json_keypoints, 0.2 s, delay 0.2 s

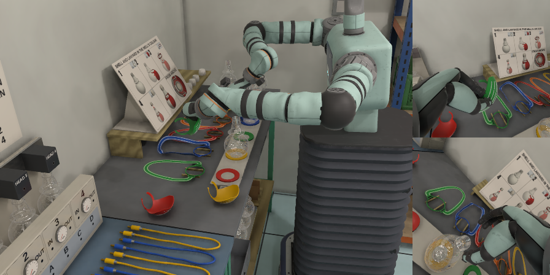R 416 64 1005, 1 2 -100, 99 -10 1, 58, tips 13 4 105, 20 75 105, 5 75 105. L 502 313 1081, -7 -70 -71, -99 10 0, 0, tips 14 -32 104, 17 -42 105, 5 -39 103. Base. Camera 270 1400 1596, 17 -87 -47, -98 -17 -5
{"right": {"points": [415.3, 60.9, 1124.8, 377.6, 67.6, 1004.6, 455.1, 59.5, 1005.1], "thumb": [12.6, 4.2, 104.8], "index": [19.7, 74.7, 104.9], "middle": [5.2, 74.8, 105.2]}, "left": {"points": [510.1, 397.6, 1166.1, 491.8, 314.3, 1081.1, 511.7, 312.3, 1081.1], "thumb": [14.4, -32.4, 103.7], "index": [16.9, -41.5, 105.2], "middle": [4.7, -38.9, 103.3]}, "base": [0.0, 0.0, 0.000]}

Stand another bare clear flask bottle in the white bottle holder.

{"right": {"points": [415.3, 64.5, 1105.9, 377.1, 68.6, 985.7, 455.0, 60.4, 986.1], "middle": [5.2, 75.0, 104.9]}, "left": {"points": [510.4, 396.7, 1166.3, 492.1, 313.5, 1081.2, 512.0, 311.4, 1081.3], "thumb": [15.0, -53.5, 93.6], "index": [16.1, -28.8, 99.5], "middle": [4.1, -30.4, 97.5]}, "base": [0.1, 0.0, 0.000]}
